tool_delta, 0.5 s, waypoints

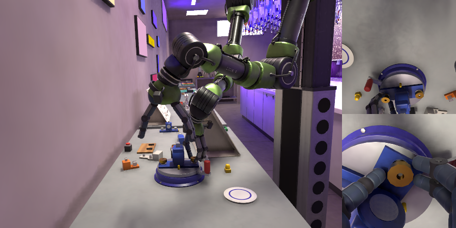R 76 338 926, 0 100 0, 54 0 -84, 31, tips 0 -24 146, 12 23 147, -12 24 146. L -21 182 683, 0 100 0, -96 0 28, 126, tips 0 75 145, 12 -74 147, -12 -74 147. Base. Camera 415, -1 18 98, 100 4 0

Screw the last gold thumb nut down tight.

R500500500500500501476t500508500i500490500m500493500 L500500500500500500500 B500500500
